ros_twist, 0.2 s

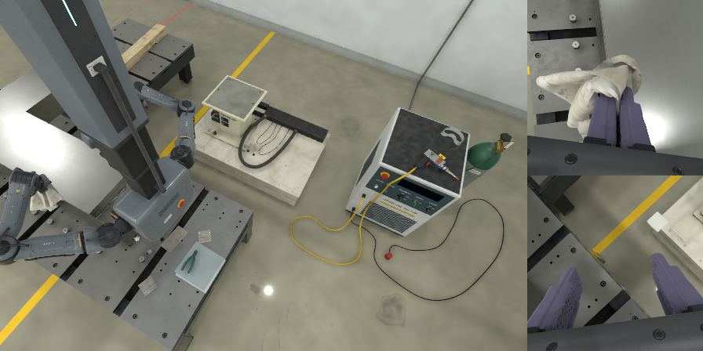R 625 -480 544, 46 -27 -85, -50 -86 0, 75. L 564 227 638, 53 -12 -84, -22 -98 1, 7. Base. Camera -686 304 1944, 22 -48 -85, -86 -51 6

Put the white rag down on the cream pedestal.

right_twist: {linear: {x: 0.000, y: 0.000, z: 0.000}, angular: {x: 0.00, y: 0.00, z: 0.00}}
right_gripper: {position: 0.075}
left_twist: {linear: {x: 0.000, y: 0.000, z: 0.000}, angular: {x: 0.00, y: 0.00, z: 0.00}}
left_gripper: {position: 0.004}
cmd_vel: {linear: {x: 0.072, y: -0.113}, angular: {z: -0.38}}
